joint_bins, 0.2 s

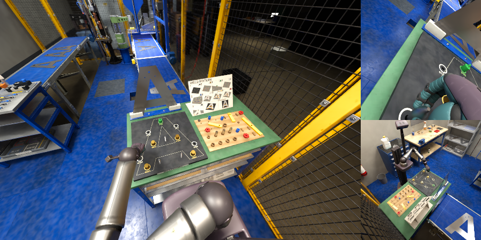R joints -104 85 -85 116 -87 -47 172, 431 278 67, 0 0 -100, 100 -9 0, 11, tips 14 36 123, 23 61 125, 5 61 125, -10 43 56, -22 42 51. Torso joints 721. Base. Camera 17 133 757, 66 -20 -72, -29 -96 0

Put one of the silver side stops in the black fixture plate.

128 129 131 128 131 130 128 0 128 128 128 128 128 128 128 128 128 128 128 128 128 128 128 128 128 128 128
